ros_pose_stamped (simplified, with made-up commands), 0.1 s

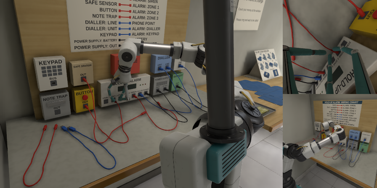R 692 -183 59, 34 -5 -94, 93 -14 34, 23, tips 0 -19 167, 15 9 199, -15 9 199. Base. Camera -79 362 495, 68 -63 -39, -66 -75 5
pose: {position: {x: 0.6918, y: -0.1826, z: 0.0585}, orientation: {x: 0.747, y: 0.642, z: 0.114, w: 0.133}}
gripper: {position: 0.0233}
thumb: {thumb_x: 0.0000, thumb_y: -0.0190, thumb_z: 0.1673}
index: {index_x: 0.0151, index_y: 0.0089, index_z: 0.1992}
middle: {middle_x: -0.0154, middle_y: 0.0088, middle_z: 0.1994}
base: {forward: 0.0000, left: 0.0000, turn_left: 0.000}

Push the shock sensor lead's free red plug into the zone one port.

pose: {position: {x: 0.6778, y: -0.1863, z: 0.0721}, orientation: {x: 0.792, y: 0.585, z: 0.104, w: 0.140}}
thumb: {thumb_x: 0.0000, thumb_y: -0.0186, thumb_z: 0.1675}
index: {index_x: 0.0149, index_y: 0.0089, index_z: 0.1992}
middle: {middle_x: -0.0152, middle_y: 0.0089, middle_z: 0.1994}
base: {forward: 0.0001, left: -0.0001, turn_left: 0.000}
